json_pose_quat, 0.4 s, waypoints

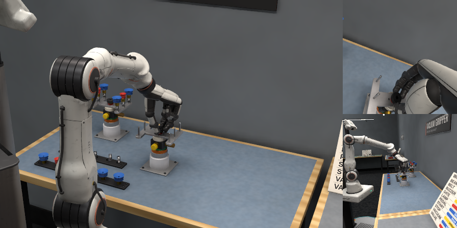R 547 258 165, 0 0 -100, 100 1 0, 17, tips 14 45 176, 34 85 178, 9 81 177, -15 61 80, -31 59 72. Camera -455 -955 917, 60 69 -41, 76 -65 1
{"arm": {"position": [0.547, 0.258, 0.165], "rotation": [0.000, 0.703, 0.711, 0.000], "gripper": 0.017, "thumb": [0.014, 0.045, 0.176], "index": [0.034, 0.085, 0.178], "middle": [0.009, 0.081, 0.177], "ring": [-0.015, 0.061, 0.080], "little": [-0.031, 0.059, 0.072]}}

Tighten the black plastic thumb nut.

{"arm": {"position": [0.547, 0.260, 0.165], "rotation": [0.000, 0.708, 0.706, -0.001], "gripper": 0.020, "thumb": [0.014, 0.043, 0.176], "index": [0.034, 0.086, 0.178], "middle": [0.009, 0.083, 0.177], "ring": [-0.015, 0.061, 0.079], "little": [-0.031, 0.059, 0.073]}}
